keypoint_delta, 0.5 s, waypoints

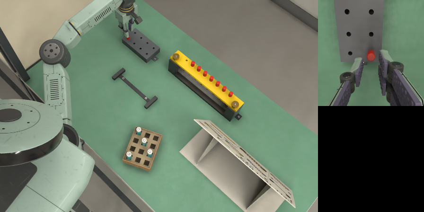R -97 1273 982, 0 100 0, -69 0 -72, 24. Base. Camera 1367, 3 90 43, 100 -3 0

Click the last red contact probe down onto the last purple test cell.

R501540499500501501500501501 B500500500
